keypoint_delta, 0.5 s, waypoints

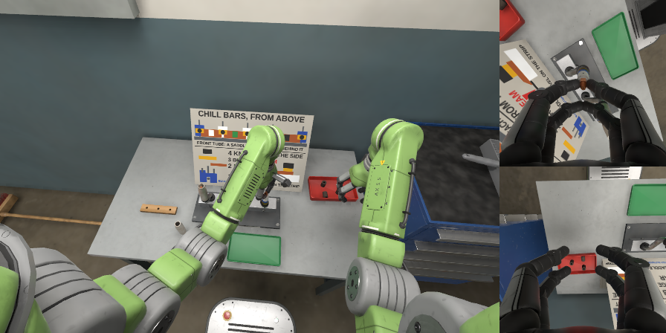R 316 625 333, 0 100 0, -100 0 8, 39, tips 18 -27 146, 18 28 146, -18 28 147, -18 -27 146. L 39 685 380, 0 100 0, -58 0 -81, 7, tips 19 12 144, 18 -11 144, -18 -4 142, -18 5 141. Base. Head 5 55. Camera 1666, 0 82 57, 100 0 0

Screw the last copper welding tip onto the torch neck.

R500500500504500500495500501t500501500i500500500m500500500r500500500 L506500505498499511501499489t500472483i500541471m500533476r500467476 B500500500 E500500
